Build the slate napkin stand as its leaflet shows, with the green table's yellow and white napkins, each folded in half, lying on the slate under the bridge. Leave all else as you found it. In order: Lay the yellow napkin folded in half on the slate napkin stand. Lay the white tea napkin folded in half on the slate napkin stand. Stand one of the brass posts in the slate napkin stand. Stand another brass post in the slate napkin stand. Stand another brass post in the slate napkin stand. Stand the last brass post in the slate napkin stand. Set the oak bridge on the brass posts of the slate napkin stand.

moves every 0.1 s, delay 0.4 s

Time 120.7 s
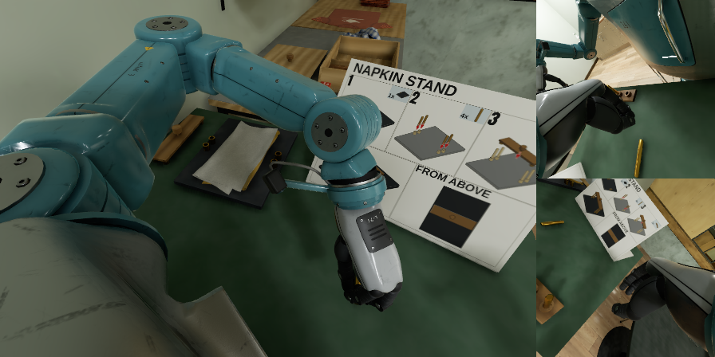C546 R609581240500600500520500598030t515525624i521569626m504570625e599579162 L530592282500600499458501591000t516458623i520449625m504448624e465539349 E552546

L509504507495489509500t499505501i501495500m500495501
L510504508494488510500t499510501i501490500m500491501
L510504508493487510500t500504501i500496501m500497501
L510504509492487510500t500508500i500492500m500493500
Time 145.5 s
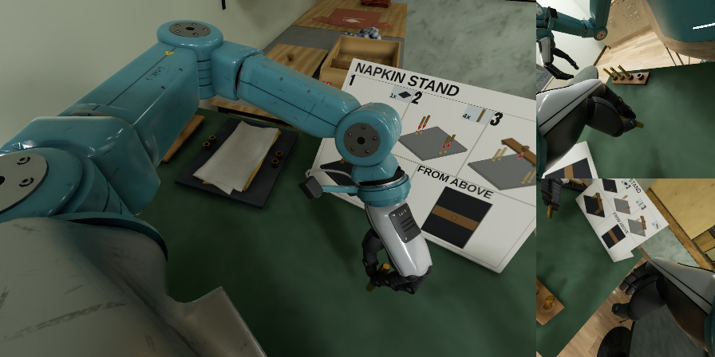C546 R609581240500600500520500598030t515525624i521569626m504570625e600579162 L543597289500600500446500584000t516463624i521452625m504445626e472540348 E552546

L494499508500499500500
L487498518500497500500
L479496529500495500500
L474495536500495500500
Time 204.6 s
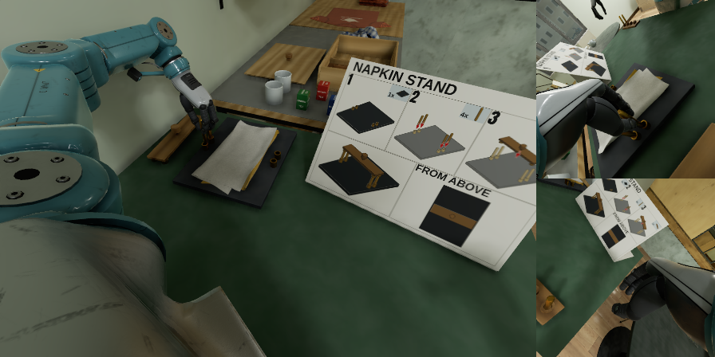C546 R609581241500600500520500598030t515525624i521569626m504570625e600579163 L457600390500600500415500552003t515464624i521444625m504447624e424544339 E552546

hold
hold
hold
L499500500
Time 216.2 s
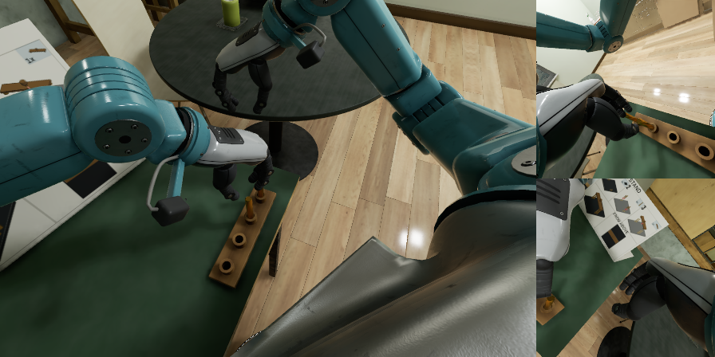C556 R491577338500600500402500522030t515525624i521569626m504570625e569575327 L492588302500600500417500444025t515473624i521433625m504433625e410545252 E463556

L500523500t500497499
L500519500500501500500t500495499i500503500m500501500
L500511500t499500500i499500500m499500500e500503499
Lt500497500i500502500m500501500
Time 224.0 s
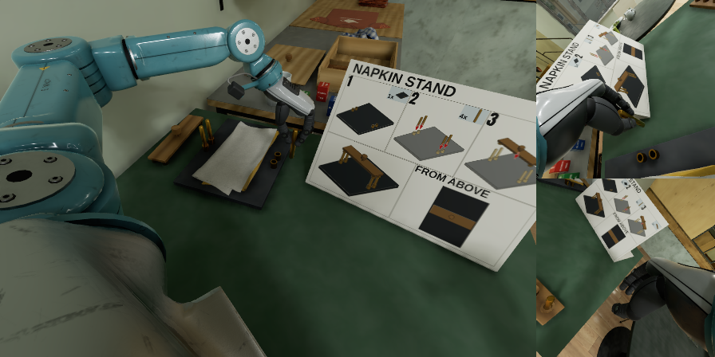C546 R609581241500600500520500598030t515525624i521569626m504570625e600579163 L514591368500600499400500509002t515462624i521443626m504448625e427544341 E552546

L500511502
hold
L500500499
hold
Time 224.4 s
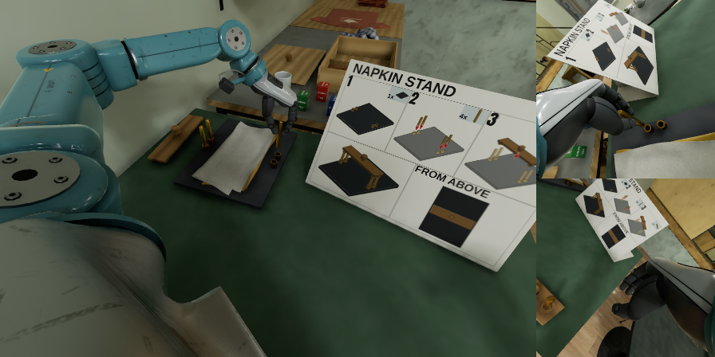C546 R609581241500600500520500598030t515525624i521569626m504570625e600579162 L508596380500600499400500502002t515462624i521443626m504448625e427545341 E552546

L500500500
hold
hold
hold
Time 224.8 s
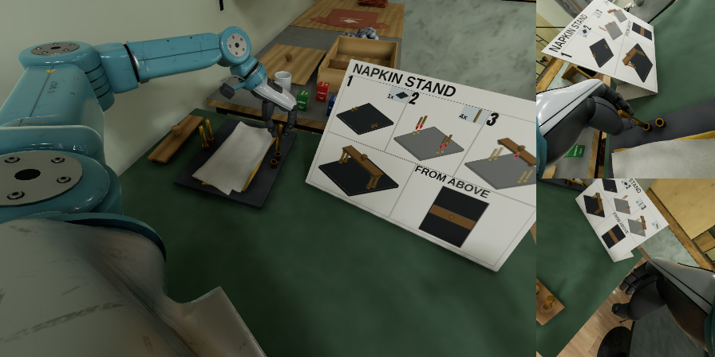C546 R609581241500600500520500598030t515525624i521569626m504570625e600579163 L508598381500600499400500502002t515462624i521443626m504448625e428545341 E552546

L500502500
L500504500
L501506500
L501506500
L500506500
L499506500
L500505500
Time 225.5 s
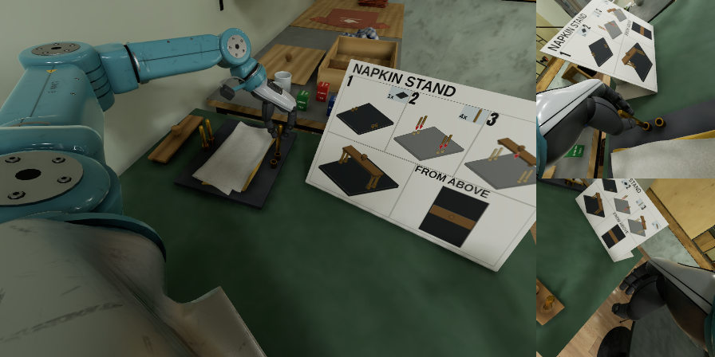C546 R609581241500600500520500598030t515525624i521569626m504570625e600579163 L508598381500600499400500502002t515462624i521443626m504448625e428545341 E552546

L500505500
L500505501
L499506501
L499506500
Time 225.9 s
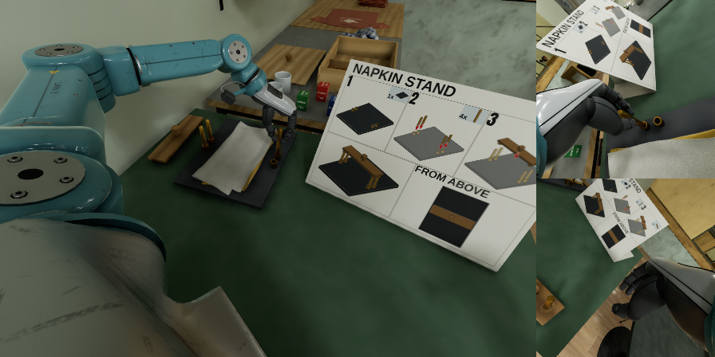C546 R609581241500600500520500598030t515525624i521569626m504570625e600579163 L508601381500600499400500502002t515462624i521443626m504448625e428546341 E552546

L500506500
L500505500
hold
L500499500
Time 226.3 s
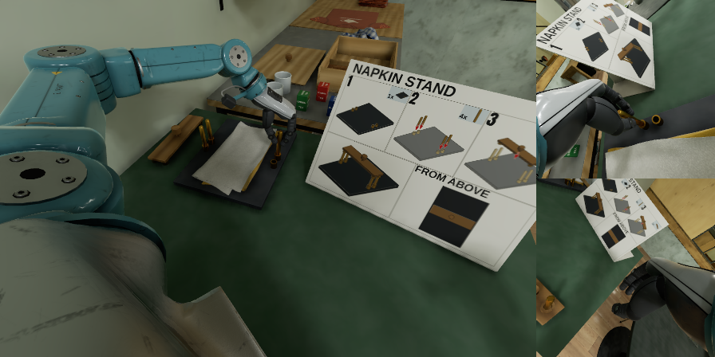C546 R609581241500600500520500598030t515525624i521569626m504570625e600579163 L508603381500600499400500502002t515462624i521443626m504448625e428546341 E552546

hold
hold
hold
hold
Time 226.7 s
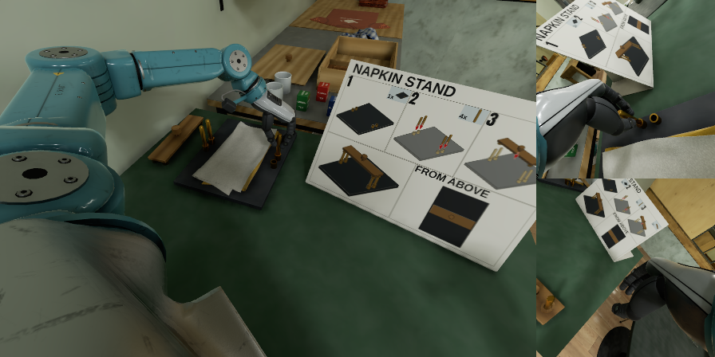C546 R609581241500600500520500598030t515525624i521569626m504570625e600579163 L508605381500600499400500502002t515463624i521443626m504449624e428547341 E552546

hold
E496501
E481502
E455505
E424508
E395512
E371515
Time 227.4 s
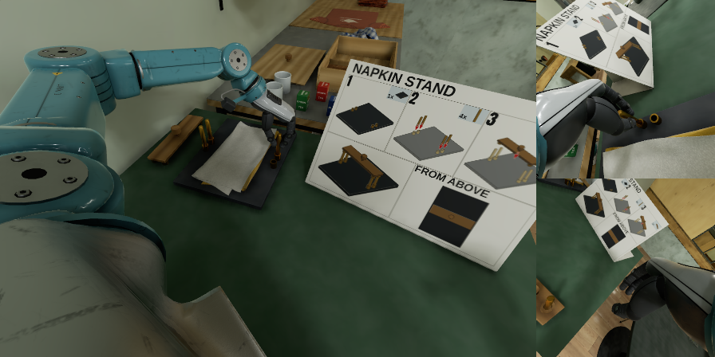C546 R609581241500600500519500598030t515525624i521569626m504570625e600579163 L507605381500600499400500502002t515463624i521443626m504449624e428547341 E551546

E354516
E344517
E344517
E352516
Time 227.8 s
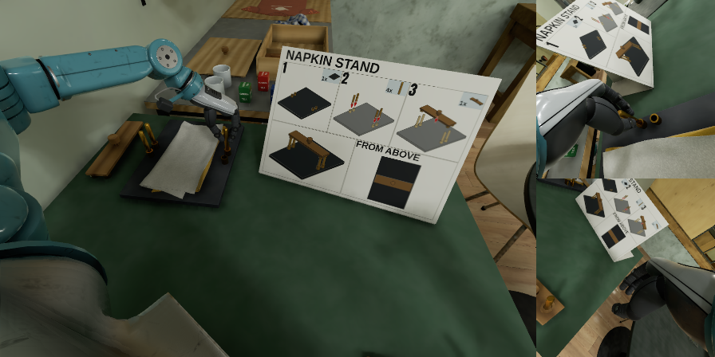C548 R601581271500600500491500600030t515525624i521569626m504570625e614578194 L464604377500600499404500474002t515463624i521443626m504449624e399546316 E535548

E369515
E393512
E423509
E455505
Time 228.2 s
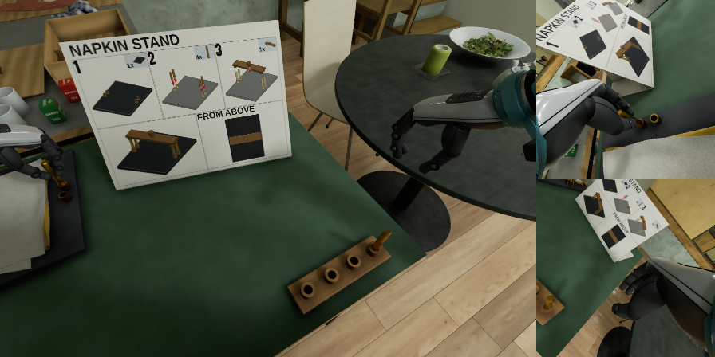C552 R553579325500600500431500573030t515525624i521569626m504570625e611577272 L380603323500600500441500420002t515463624i521443626m504449624e366544235 E497552

hold
hold
hold
hold
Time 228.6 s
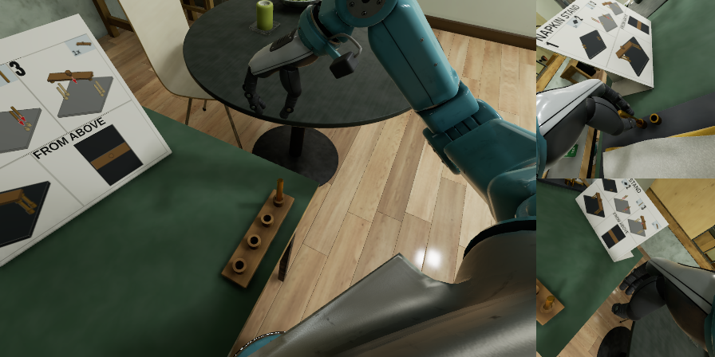C555 R499578339500600500404500529030t515525624i521569626m504570625e576576322 L349601252501600500488500401002t515463624i521443626m504449624e381543169 E467555

hold
hold
Lt501493498i499507497
L499500500t500498499i500502499m500500499
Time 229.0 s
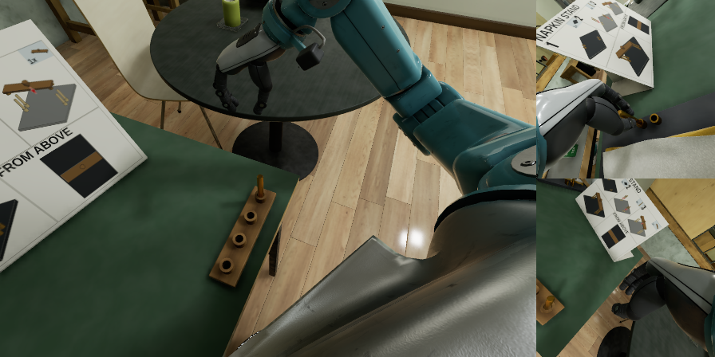C556 R491578338500600500403500522030t515525624i521569626m504570625e569575327 L348601241501600500495500400002t515463624i521443626m504449624e385543160 E463556

Lt500501500i500499500m500499500
Lt500501500i500499500m500498500
Lt500501500i500498500m500498500
Lt500502500i500498500m500497500
Lt500506500i500494500m500492501
Lt500509500i500492500m500488501
Lt500506500i500495500
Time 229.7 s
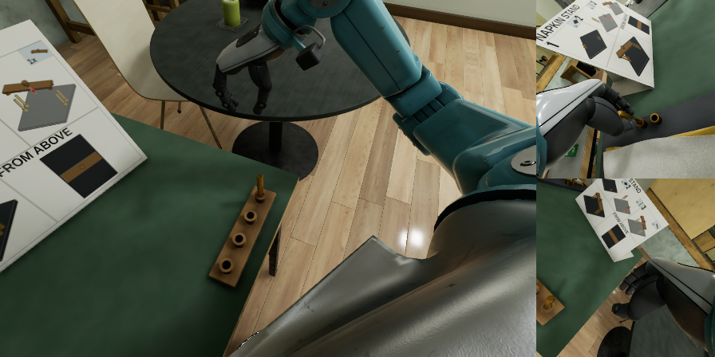C556 R491578339500600500403500522030t515525624i521569626m504570625e569575327 L348601241501600500495500400005t515464624i522441626m504448624e385543160 E463556

Lm500494500
hold
hold
L501498500
